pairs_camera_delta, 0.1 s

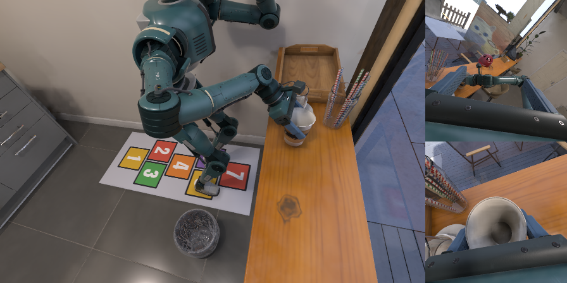R 281 -53 651, 73 60 32, -37 75 -55, 81. L 119 -491 593, 20 82 -53, -93 -1 -36, 110. Camera 597, -13 -63 -77

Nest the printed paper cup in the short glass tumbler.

R: position x=-5 y=-26 z=-31 rotation rx=-0.2 ry=-1.1 rz=-1.4 grip=-1 | L: position x=+0 y=+0 z=+0
